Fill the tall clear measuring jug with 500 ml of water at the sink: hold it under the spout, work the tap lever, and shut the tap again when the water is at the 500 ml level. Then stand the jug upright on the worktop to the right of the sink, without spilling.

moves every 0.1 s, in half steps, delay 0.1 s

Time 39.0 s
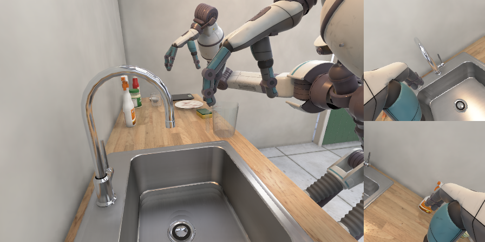C522 R495520486500600500401500484119t521487652i530630654m506630655e560548559 L524522349500600500599500516119t521514652i530370654m506370654e587539272

hold
Le509490495
Le525468486
Le535458480
Re500500500 Le540456480
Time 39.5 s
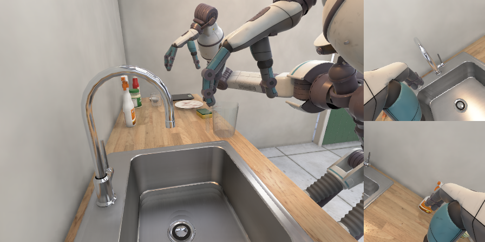C522 R495520486500600500401500484119t521487652i530630654m506630655e560548559 L524522349500600500599500516119t521514652i530370654m506370654e589536270

Le538454483
Le540456482
Le535460486
Le536460488
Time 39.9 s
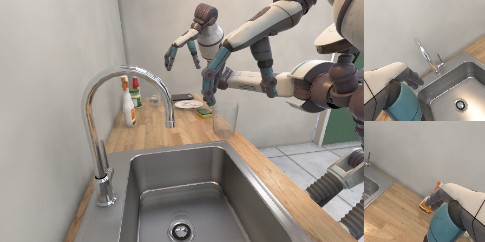C522 R495520486500600500401500484119t521487652i530630654m506630655e560547560 L524522349500600499599500516119t521514652i530370654m506370654e597527267

Le535458491
Le534458493
Le536458493
Le535460495
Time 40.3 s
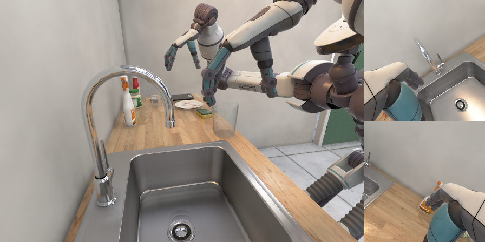C522 R495520486500600500401500484119t521487652i530630654m506630655e560548559 L524522349500600500599500516119t521514652i530370654m506370654e604518265

Le533462496
Le530462499
Le532462499
Le530462501
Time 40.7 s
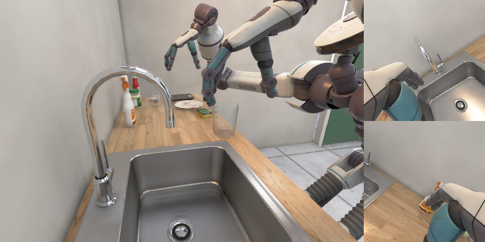C522 R495520486500600500401500484119t521487652i530630654m506630655e560548559 L524522349500600500599500516119t521514652i530370654m506370654e611510264

Le529464502
hold
Le511488500
hold
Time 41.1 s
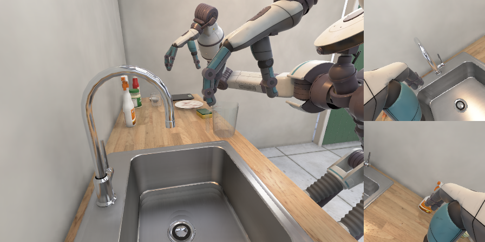C522 R496520486500600500401500484119t521487652i530630654m506630655e560548559 L524522349500600500599500516119t521514652i530370654m506370654e616503264

hold
hold
Re507490506
Re517478515
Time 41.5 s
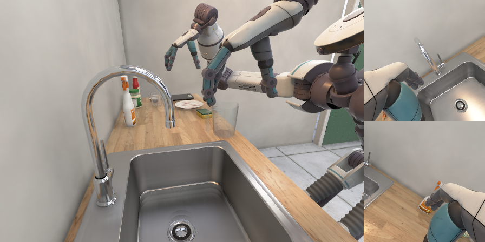C522 R495520486500600500401500484119t521487652i530630654m506630655e560548559 L524522349500600500599500516119t521514652i530370654m506370654e616502264

Re526470524
Re528464523
Re531464525
Re530464523
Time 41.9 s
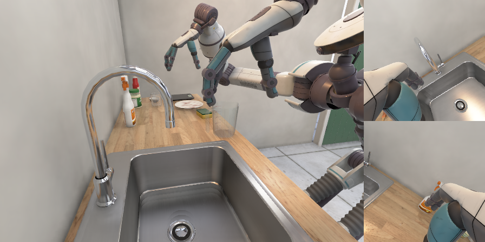C522 R495520486500600501401500484119t521487652i530630654m506630655e564542563 L524522349500600500599500516119t521514652i530370654m506370654e616503264

Re530466523
Re528468517 Le501498502
Re528470517
Re525472514
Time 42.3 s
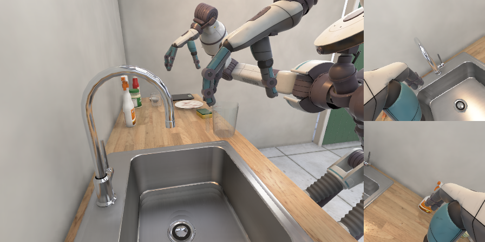C522 R495520486500600501401500484119t521487652i530630654m506630655e570535567 L524522349500600500599500516119t521514652i530370654m506370654e617502264

Re525472514
Re523468510
Re524474512
Re523474510
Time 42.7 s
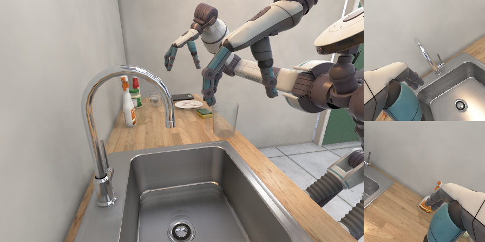C522 R495520486500600501401500484119t521487652i530630654m506630655e575528570 L524522349500600500599500516119t521514652i530370654m506370654e617502264

Re523474510
Re523472508
Re522470507
Re519474505
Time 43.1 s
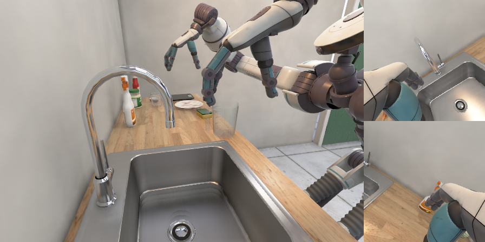C522 R495520486500600500401500484119t521487652i530630654m506630655e579523572 L524522349500600500599500516119t521514652i530370654m506370654e617502264

Re519476505
Re519474504
Re519476504
hold
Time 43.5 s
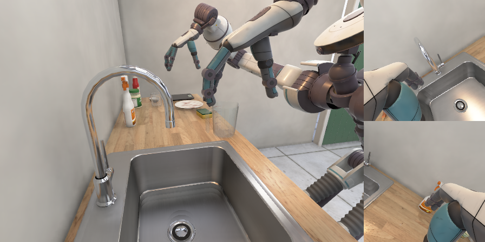C522 R495520486500600500401500484119t521487652i530630654m506630655e583517573 L524522349500600500599500516119t521514652i530370654m506370654e617502264

hold
hold
L500504511502502499500e491510499
L502506523504506499500e479518502
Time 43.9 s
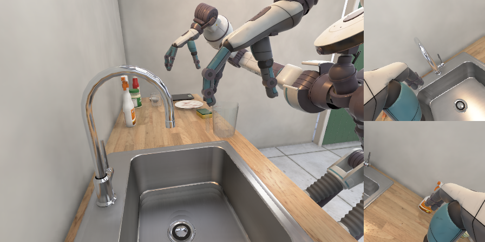C522 R495520486500600500401500484119t521487652i530630654m506630655e584515573 L524522349500600500599500516119t521514652i530370654m506370654e617502264

L504514544507512497500e467530502
Re504494500 L505518562511518496500e451542506
L504526582515524494500e436552512
L504528595517528494500e439544515
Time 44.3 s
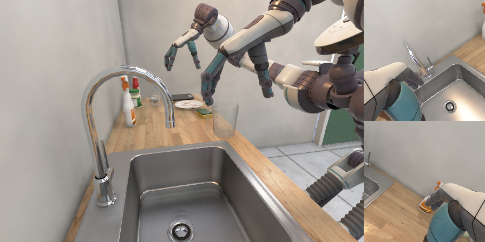C522 R495520486500600500401500484119t521487652i530630654m506630655e585515573 L525525360502600506600497506119t521514652i530370654m506370654e610508265

L505530601519528495500e449530518
L506530605519528495500e451518523
L509530606519528495500
L508530604521530492500
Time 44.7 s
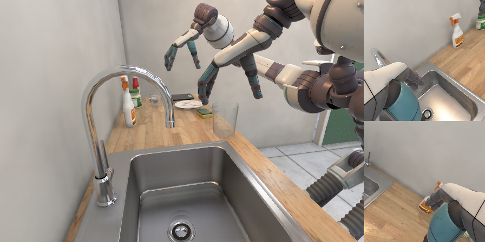C522 R495520486500600500401500484119t521487652i530630654m506630655e585515573 L527531381509598517599494485119t521514652i530370654m506370654e598515269

L507532602521530492500
L505532603521528494500e446530532
L506532605521528494500e445528536
L506530605521530494500e442534539
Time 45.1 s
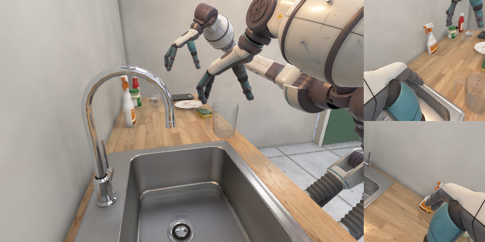C522 R495520486500600500401500484119t521487652i530630654m506630655e585515573 L529537403518595527593493463119t521514652i530370654m506370654e586520276

L506530605521530494500e440538545
L506530605521528494500
L504532606521528492500
L503530604519528493500
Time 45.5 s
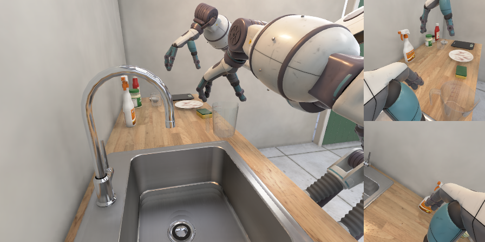C522 R495520486500600500401500484119t521487652i530630654m506630655e585514573 L531543425529589534582495444119t521514652i530370654m506370654e573527285

L504528593518524495500e447544557
L504522578516520496500e459536548
L506516554512514498500
L502510533507508497500
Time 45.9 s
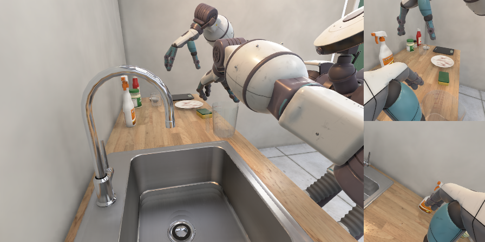C522 R495520486500600500401500484119t521487652i530630654m506630655e585515573 L532548444539584538571498430119t521514652i530370654m506370654e562536298

L501506515
hold
L500500500
hold
hold
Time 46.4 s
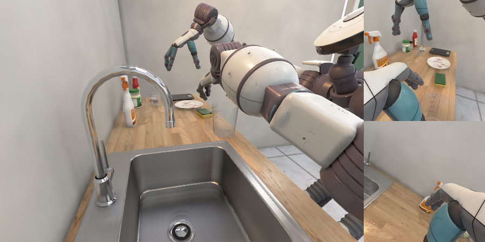C522 R495520486500600500401500484119t521487652i530630654m506630655e585515573 L533549447541583539570499428119t521514652i530370654m506370654e559539301

Lt500504499i500494498m500498499
Lt500514494i500487493m500489494
Lt500523487i500475483m500484489
Lt501525481i500475480m500475481
Lt499518485m500483486
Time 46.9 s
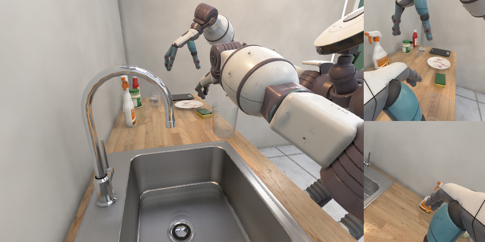C522 R495520486500600500401500484119t521487652i530630654m506630655e585515573 L532549447540583539570499428119t521526647i530359649m506361649e559539301

Lt499509490
Li500496495m500494494
Li500498498
hold
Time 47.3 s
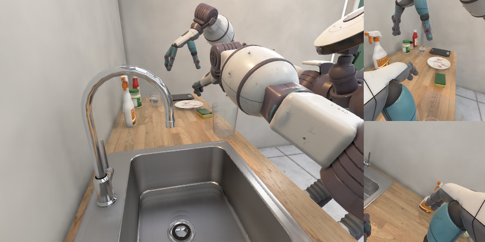C522 R495520486500600500401500484119t521487652i530630654m506630655e585515573 L532549447540583539570499428119t521544631i530341631m506342633e559539301

Le506478493
Le513450489
Le517438487
Le515438490
